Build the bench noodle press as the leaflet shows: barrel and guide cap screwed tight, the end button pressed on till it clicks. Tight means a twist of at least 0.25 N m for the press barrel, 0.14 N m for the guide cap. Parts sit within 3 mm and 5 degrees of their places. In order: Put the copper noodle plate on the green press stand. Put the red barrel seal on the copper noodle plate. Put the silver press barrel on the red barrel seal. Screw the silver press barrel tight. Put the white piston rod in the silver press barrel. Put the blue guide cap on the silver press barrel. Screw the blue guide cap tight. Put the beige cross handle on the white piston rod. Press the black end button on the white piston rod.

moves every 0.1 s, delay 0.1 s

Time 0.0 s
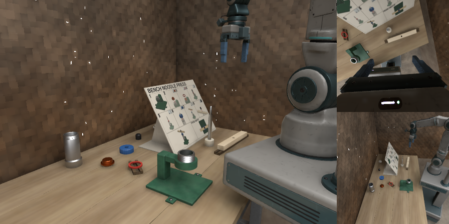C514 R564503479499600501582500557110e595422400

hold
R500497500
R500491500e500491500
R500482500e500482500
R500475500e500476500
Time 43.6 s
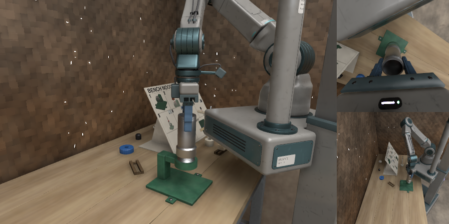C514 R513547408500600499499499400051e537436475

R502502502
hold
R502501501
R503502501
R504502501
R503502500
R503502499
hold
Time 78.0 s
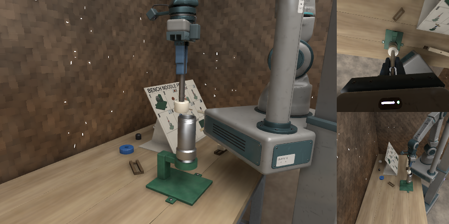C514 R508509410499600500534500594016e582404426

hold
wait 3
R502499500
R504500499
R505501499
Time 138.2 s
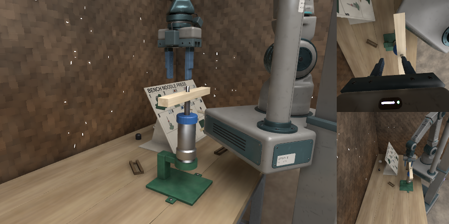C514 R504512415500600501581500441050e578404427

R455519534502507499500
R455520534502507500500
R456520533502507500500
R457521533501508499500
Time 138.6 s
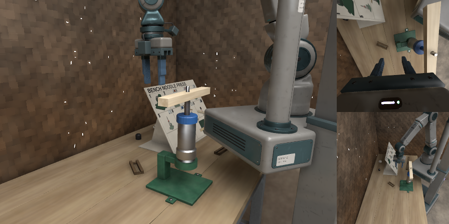C514 R487519429502600503574500433050e560409429

R456522533501508499500
R456521534501507499500
R456521533502507499500
R458521534502507499500
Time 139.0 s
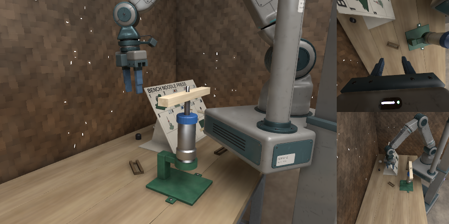C514 R469528442505600503567499426050e541418434

R460523535502507500500
R464525539501508500500
R470527542501508499500
R476529544501509499500
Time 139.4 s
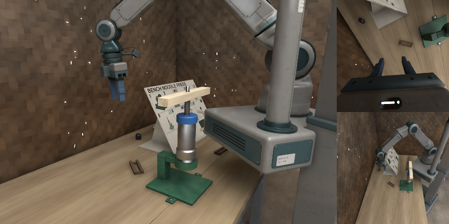C514 R453537457507600505559499419050e525430440

R484531546502509499500
R492533547501509499500
R501534548501508499500
R508533547501508499500
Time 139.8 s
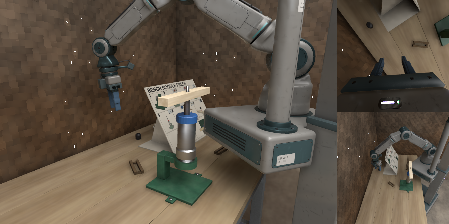C514 R448550476511599505548499412050e514445448

R514532546501507499500
R518532545501507498500
R520532545501507498500
R521532544501507499500
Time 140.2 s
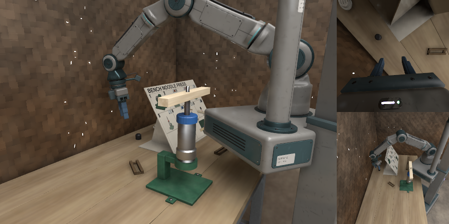C514 R454563495514599505539499408050e511454458

R521532544501507499500
R520531540501507499500
R515529529501506499500
R509524517501504499500
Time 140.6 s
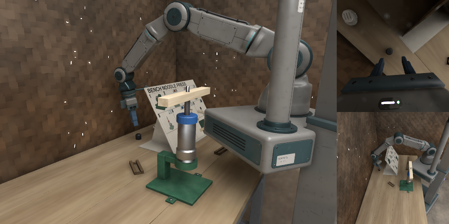C514 R462576511516599504529499404050e511464468

R504517508500502499500
R501510503500501500500
R500505500
hold
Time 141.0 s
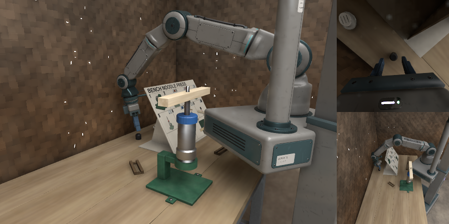C514 R464583515517598504527499404050e510470471

hold
R500500500
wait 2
R501510500
R501520500
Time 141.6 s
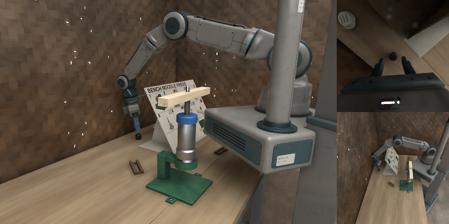C514 R463583514517598504527500404050e510471471

R502525500
R501521500
R501515499
R500508500
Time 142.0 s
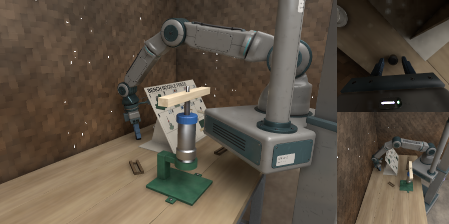C514 R464592514517598504527499404050e508476472

R500504500
hold
hold
R500500500500501500460
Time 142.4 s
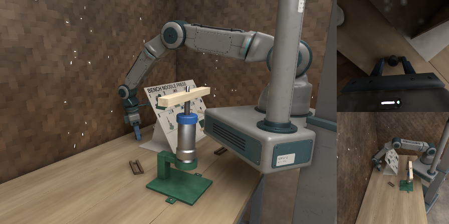C514 R464594514517598504527500404050e508478472

R500500500500501500460
R500500500500500500460
R500500500500500500473
hold
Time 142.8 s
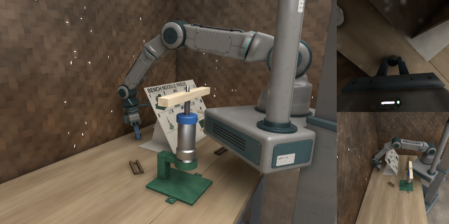C514 R464594514517598504526500403027e508479472

R501499500500500500500
hold
hold
R500500500
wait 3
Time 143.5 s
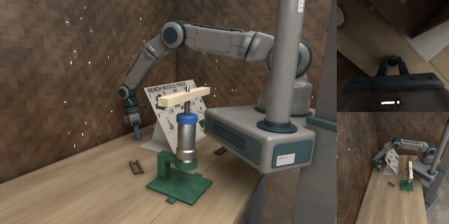C514 R464594514517598504526500403027e508478472

R500487500500499500500
R500471500
R500455500500498500500
R501447500500498500500e512462496
R500443500500498500500
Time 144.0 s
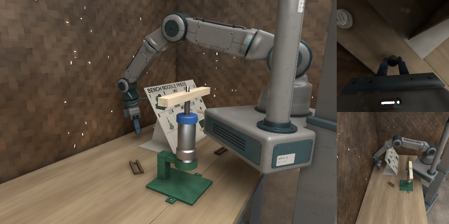C514 R464584514517598505528500404027e509471471

R500442500500498500500
R500442498500498499500
R501442496500498499500
R502444490500498499500
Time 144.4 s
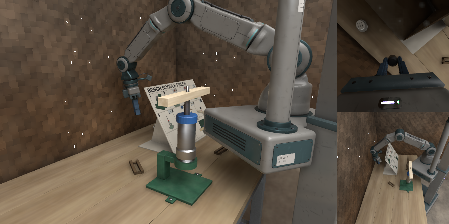C514 R464561514516599505530500405027e515455468

R503446483500497500500
R503450474
R504454467500498500500
R505459461500498499500
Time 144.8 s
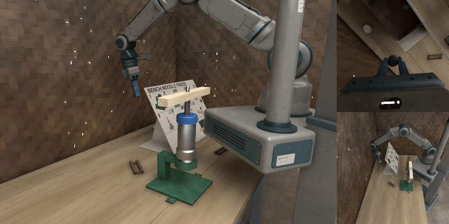C514 R465539508516599506534500406027e522441461

R506464456499497499500
R509469452499497500500
R512473451500498500500
R516477450500498500500
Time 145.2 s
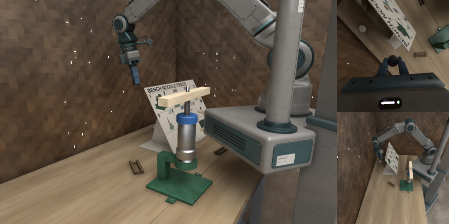C514 R467524490516599506537500407027e529429450

R519481450500498499500
R523485450500498499500
R527488451500498500500
R530492452499497500500
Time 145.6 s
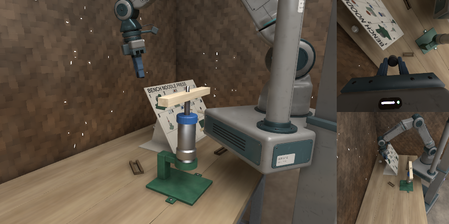C514 R474516470516598507540500408027e540419440

R533494453
R533496453500498499500
R533496453500498499500
R533496453500497500500
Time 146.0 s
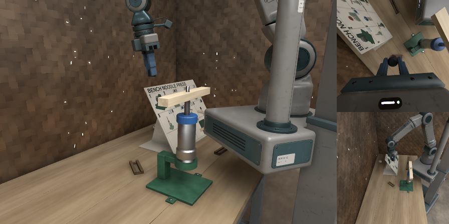C514 R487513451515599508543500410027e553411432

R533496453
R534496453500498500500
R533496453500498499500
R533496454500497499500
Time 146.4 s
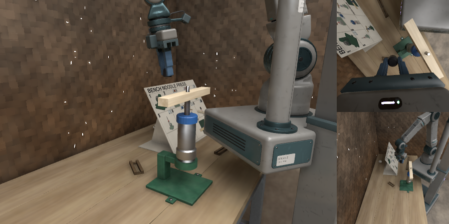C514 R500512431515599508545501411027e566407428

R531497456
R526500464499498500500
R519504474
R510507486
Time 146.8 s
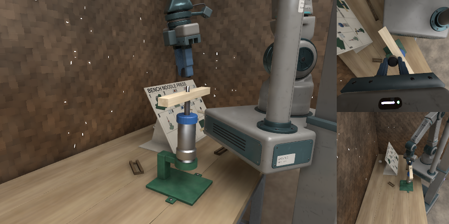C514 R513511414515598509548501412027e576405426

R504508494
R500506499
hold
hold
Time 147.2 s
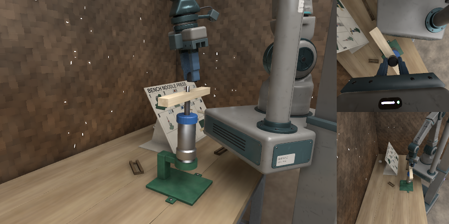C514 R515513410515598508549500413027e576405425

R500500500
hold
hold
R500500500500499500500
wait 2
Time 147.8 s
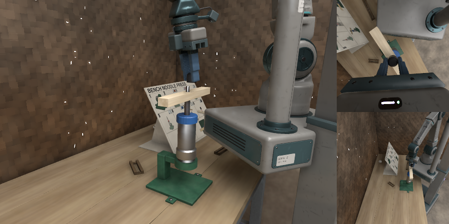C514 R515514410515599508549500413027e576405425

hold
R499500499
R497501498
R495502497
R495502497
R496502498
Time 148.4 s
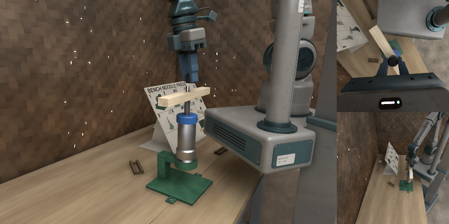C514 R514514409515598508550500413027e574405425

R496502498
R497503498
R498504499
R500506500
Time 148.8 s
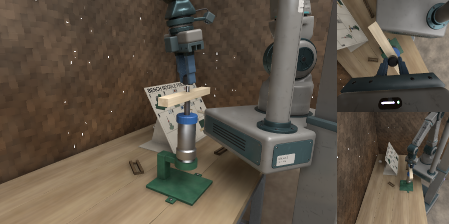C514 R512515409515598508549500413027e572406424

R501506501
R501506500
R500506500
R500506500
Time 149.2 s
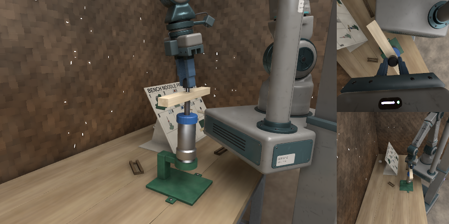C514 R512517409515599508549500413027e571406424

R500506500
R500505500
R500504500
R500504500
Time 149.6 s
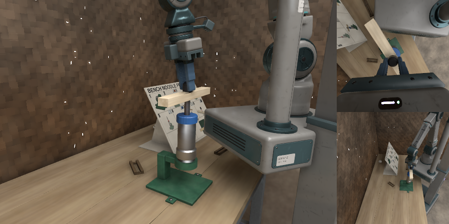C514 R512520408515598508549500413027e569406424

hold
R501505500
R501505501
hold
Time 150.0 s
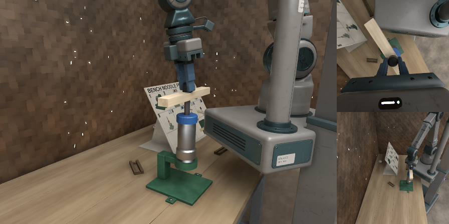C514 R512520408515598508549500413027e568406424

hold
R500500500
hold
hold
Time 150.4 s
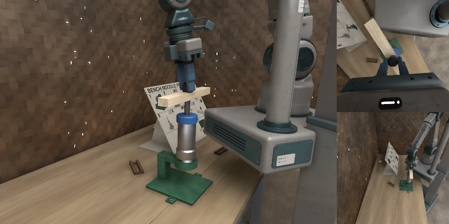C514 R512520408515598508549500413027e569406424

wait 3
R500498500
R500496500
hold
hold
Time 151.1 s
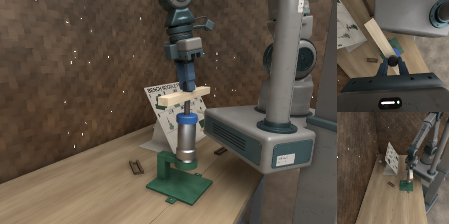C514 R512519408515599508549500413027e569406424

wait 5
R500500500
R500501500
hold
R501500501500500500519
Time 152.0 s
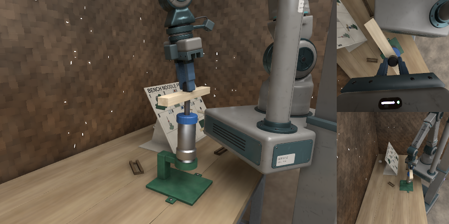C514 R512520408515599508549500413027e569406424

hold
hold
hold
R500498500
R500488500
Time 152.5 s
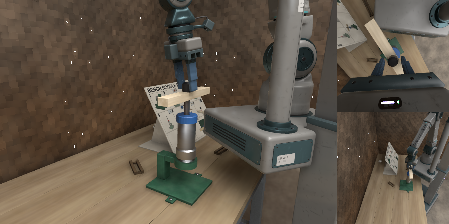C514 R512520409515599508549500413046e569406424

R500475500
R500461500
R500454500
R500458500
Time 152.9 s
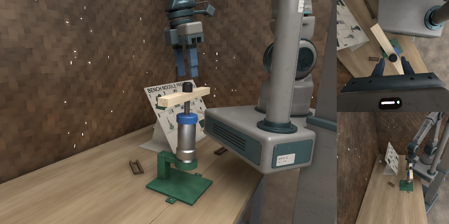C514 R512508409515599508549500413046e575405425

R500469500
R500483500
hold
hold
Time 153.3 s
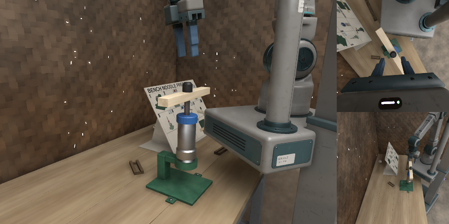C514 R512497409515599508550500413046e581404426

hold
hold
hold
hold
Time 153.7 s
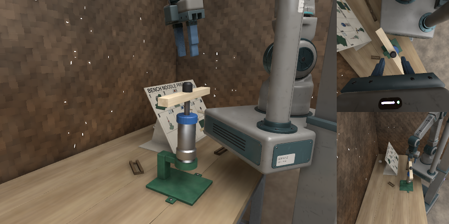C514 R512497409515599508550500413046e581404426

hold
hold
hold
hold
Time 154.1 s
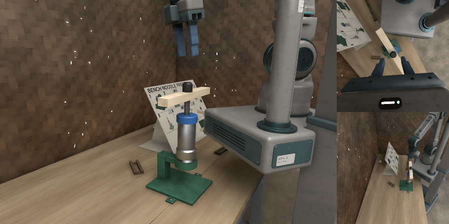C514 R512497409515599508550500413046e581404426

done
